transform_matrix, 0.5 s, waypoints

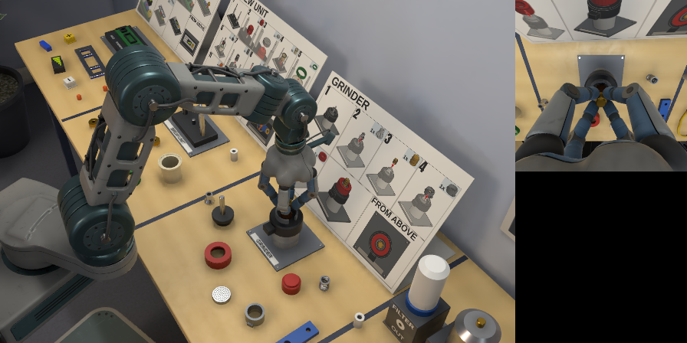R 453 -321 933, 0 0 -100, -90 -45 0, 16, tips 0 -18 158, 18 0 158, 0 18 159, -18 0 159. Base. Camera -221 -796 1845, 54 45 -71, 64 -77 0
matrix: 0.446 -0.895 0.002 0.453 -0.895 -0.446 0.000 -0.321 0.001 -0.002 -1.000 0.933; gripper: 0.016; thumb: 0.000 -0.018 0.158; index: 0.018 0.000 0.158; middle: 0.000 0.018 0.159; ring: -0.018 0.000 0.159
base: 0.000 0.000 0.000

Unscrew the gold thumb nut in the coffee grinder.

matrix: 0.473 -0.881 -0.001 0.453 -0.881 -0.473 0.001 -0.321 -0.001 0.000 -1.000 0.933; gripper: 0.000; thumb: 0.000 0.002 0.145; index: -0.012 0.000 0.137; middle: 0.000 -0.013 0.136; ring: 0.013 0.000 0.136
